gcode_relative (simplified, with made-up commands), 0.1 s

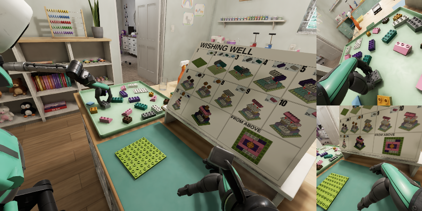R 463 -292 64, 0 70 -72, 100 0 0, 96, tips 15 -12 123, 21 106 124, 4 106 125, -13 107 122, -28 104 102. L 500 296 28, 0 0 -100, -99 -11 0, 20, tips 15 -27 125, 24 -62 125, 6 -63 125, -9 -40 61, -21 -40 55. Camera 222 -382 393, 63 62 -48, 72 -70 4

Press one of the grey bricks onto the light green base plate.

T2 G91 G1 X0.3 Y-0.2 Z2.8 A0.0 B0.0 C0.0 S5.5
T2 M100 (middle) -0.6 1.0 -0.4
T2 M100 (ring) -0.1 -0.5 -1.6
